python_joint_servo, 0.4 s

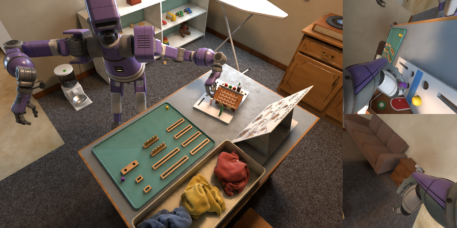R joints 140 86 -105 127 -119 79 -112, 458 -367 1002, 0 0 -100, 90 -43 0, 34, tips 15 22 125, 24 71 126, 6 71 125, -10 40 66. L joints -17 31 80 94 99 -92 -114, 164 590 868, 43 28 -86, -59 81 -3, 10, tips 15 -34 124, 24 -60 126, 6 -58 125, -10 -43 56. Torso joints 398. Base. Camera 1143 317 1816, -65 1 -76, 1 100 -1
right.servo_j([2.451, 1.502, -1.829, 2.212, -2.070, 1.387, -1.957])
right.gripper.move(0.034)
right.move_thumb(0.015, 0.022, 0.125)
right.move_index(0.024, 0.071, 0.126)
right.move_middle(0.006, 0.071, 0.125)
right.move_ring(-0.010, 0.040, 0.066)
left.servo_j([-0.293, 0.544, 1.394, 1.634, 1.735, -1.597, -1.982])
left.gripper.move(0.010)
left.move_thumb(0.015, -0.034, 0.124)
left.move_index(0.024, -0.060, 0.126)
left.move_middle(0.006, -0.058, 0.125)
left.move_ring(-0.010, -0.043, 0.056)
torso.move(0.398)
base.move(0.000, 0.000, 0.000)

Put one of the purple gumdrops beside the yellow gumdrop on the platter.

left.servo_j([-0.290, 0.544, 1.389, 1.631, 1.729, -1.592, -1.984])
left.gripper.move(0.000)
left.move_thumb(0.015, -0.041, 0.122)
left.move_index(0.023, -0.054, 0.124)
left.move_middle(0.006, -0.056, 0.123)
left.move_ring(-0.010, -0.043, 0.057)
